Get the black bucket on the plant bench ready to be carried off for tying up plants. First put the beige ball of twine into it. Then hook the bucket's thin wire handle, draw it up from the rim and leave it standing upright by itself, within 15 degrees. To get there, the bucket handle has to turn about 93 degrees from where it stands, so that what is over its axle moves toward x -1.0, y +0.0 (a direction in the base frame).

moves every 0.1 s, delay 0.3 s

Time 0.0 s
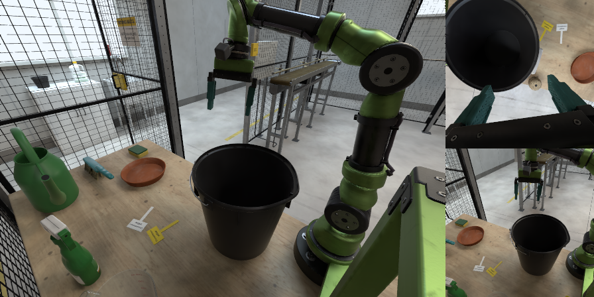C531 R506542372489599491402491520094e570508331

hold
R499503503499502502500
R499507508497505504500
R498512515495509507500
R497516519494512509500
R497518521493513510500
R497518522492514510500
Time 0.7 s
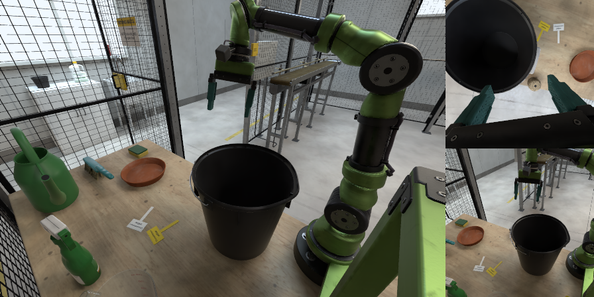C531 R505544374484598488404488525094e571508332

R497519522491514509500
R497519521491513509500
R497520521491513509500
R497520522490513509500
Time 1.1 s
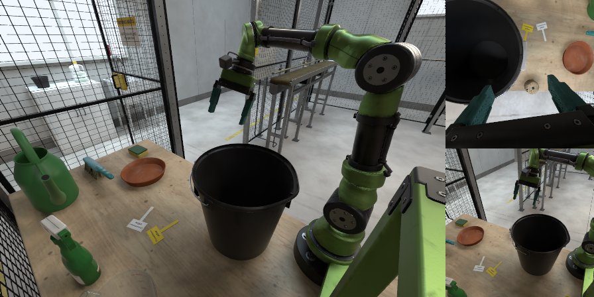C531 R504551383468593482413479545094e571508333

R497521522490512509500
R498522522490512509500
R498524521489513508500
R498526521489513507500
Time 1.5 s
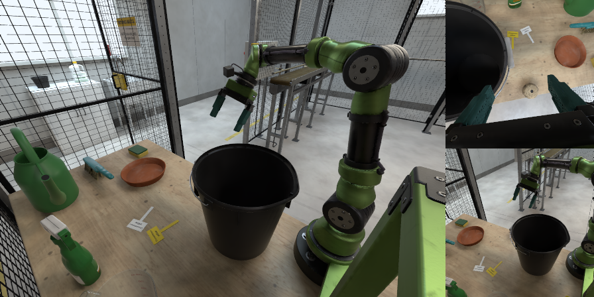C531 R502560393452585477427477564094e569509338

R497530521490513507500
R497534520490514506500
R499540517491515505500
R500546514493516504500
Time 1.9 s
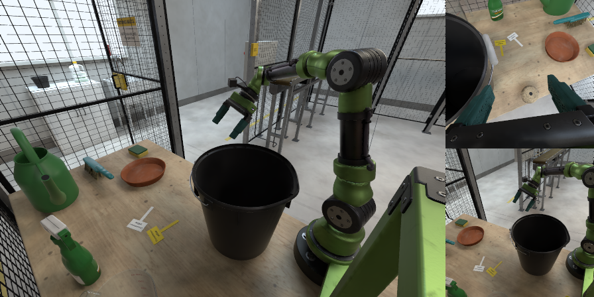C531 R501571402439574474443481580094e565511345

R501549512494517503500
R502550511493517503500
R503547509493516503500
R503542508494514503500
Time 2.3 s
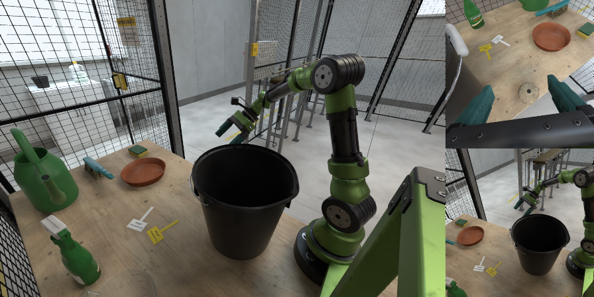C531 R500589409428567480464488593094e562514353

R503533507495512503500
R502524505496509502500
R501514503497505501500
hold
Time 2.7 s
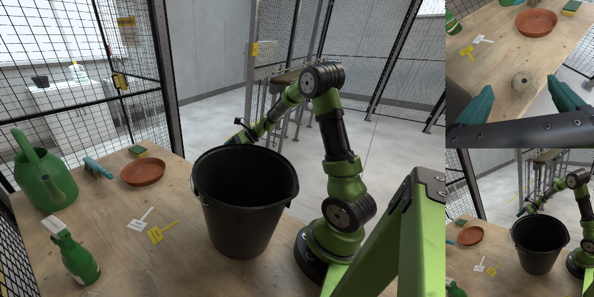C531 R502608413422562491486497599094e558519361

hold
hold
hold
R491510500
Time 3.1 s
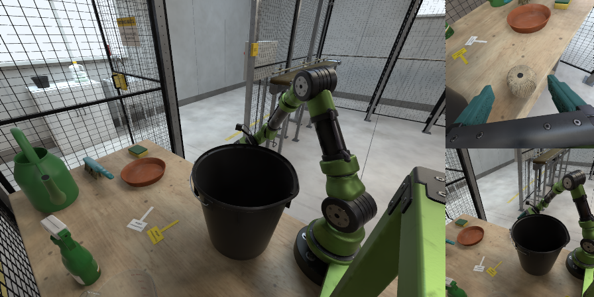C531 R502613414420560493492500600094e557521365

R482521499
R476529498
R475531498
R476530498
R478526498
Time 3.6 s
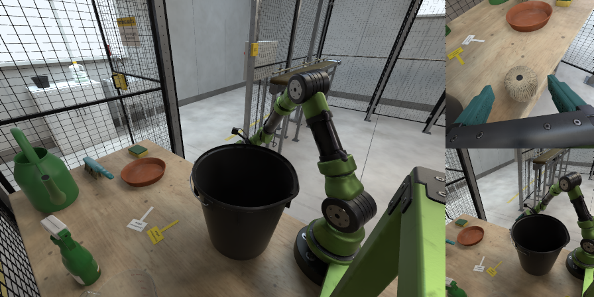C531 R497619413421560493492500600094e554524367

R483520499
R489514499
R494507500
R498502500
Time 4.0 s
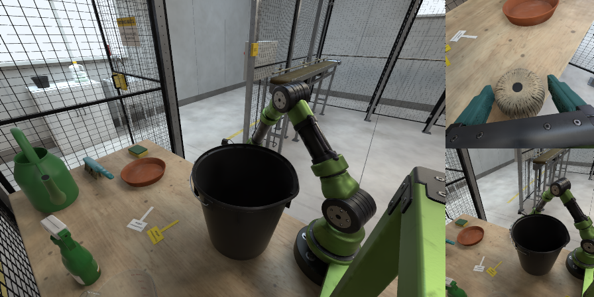C531 R487631413421560493492500600094e547532373

hold
hold
R501500500500500500460
R501500500500500500460
R500500500500500500460
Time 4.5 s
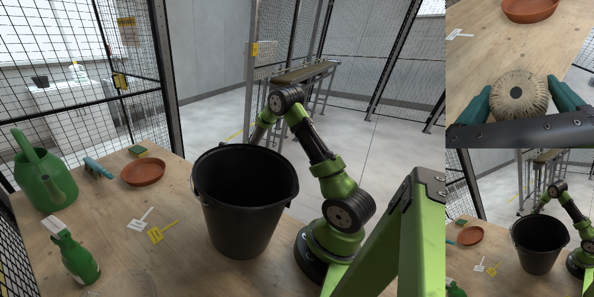C531 R485633412421560493492500600094e544534375

R500500500500500500460
R500500500500500500490
R500500500500500500490
R499493499500500500490
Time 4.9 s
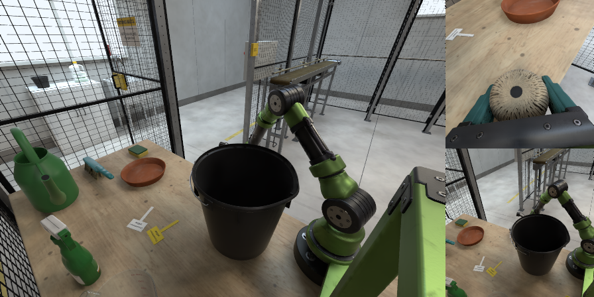C531 R485633412421560493492500600076e544534375

R499481499
R498467498498499501500
R498456496497498501500
R499450494496498500500
R500449493495497500500
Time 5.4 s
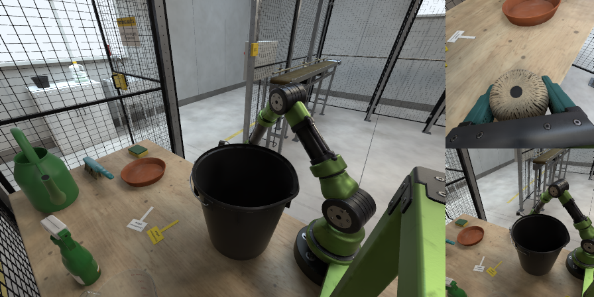C531 R485630412421560494492500600075e545532373

R501449492494496501500
R502449490494495500500
R504450488495495500500
R506451486496495499500
